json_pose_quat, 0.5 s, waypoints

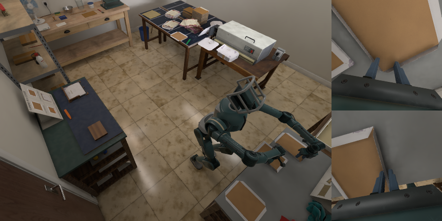R 452 30 6, 0 0 -100, 0 -100 0, 12. L 607 292 5, 0 0 -100, 70 71 0, 40. Base. Camera 342 -923 1358, -48 37 -80, 61 79 0
{"right": {"position": [0.452, 0.030, 0.006], "rotation": [0.000, -1.000, 0.002, 0.001], "gripper": 0.012}, "left": {"position": [0.607, 0.292, 0.005], "rotation": [0.002, -0.381, -0.924, 0.000], "gripper": 0.040}, "base": [0.000, 0.000, 0.000]}

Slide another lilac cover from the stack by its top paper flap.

{"right": {"position": [0.454, 0.027, 0.007], "rotation": [0.002, -1.000, -0.005, 0.000], "gripper": 0.000}, "left": {"position": [0.625, 0.275, -0.006], "rotation": [0.000, -0.381, -0.925, -0.001]}, "base": [-0.001, 0.000, 0.000]}
